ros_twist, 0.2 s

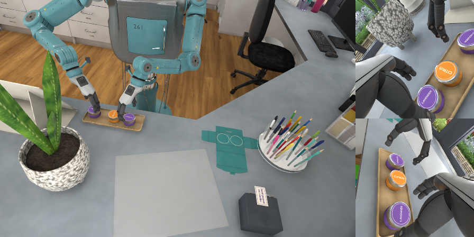R 457 -250 82, 0 0 -100, 79 61 0, 83, tips 15 -2 124, 21 96 125, 4 96 125. L 505 -84 80, -1 0 -100, -85 53 1, 84, tips 15 2 124, 21 -96 125, 4 -96 125. Base. Camera 1165 -6 773, -66 16 -74, 10 99 12

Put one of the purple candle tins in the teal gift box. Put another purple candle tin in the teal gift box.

right_twist: {linear: {x: 0.002, y: 0.000, z: -0.108}, angular: {x: 0.00, y: 0.00, z: 0.00}}
right_gripper: {position: 0.084}
right_thumb: {thumb_x: 0.000, thumb_y: 0.000, thumb_z: 0.000}
right_index: {index_x: 0.000, index_y: 0.000, index_z: 0.000}
right_middle: {middle_x: 0.000, middle_y: 0.000, middle_z: 0.000}
left_twist: {linear: {x: 0.006, y: -0.011, z: -0.107}, angular: {x: 0.00, y: 0.00, z: 0.00}}
left_gripper: {position: 0.084}
left_thumb: {thumb_x: 0.000, thumb_y: 0.000, thumb_z: 0.000}
left_index: {index_x: 0.000, index_y: 0.000, index_z: 0.000}
left_middle: {middle_x: 0.000, middle_y: 0.000, middle_z: 0.000}
cmd_vel: {linear: {x: 0.000, y: 0.000}, angular: {z: 0.00}}
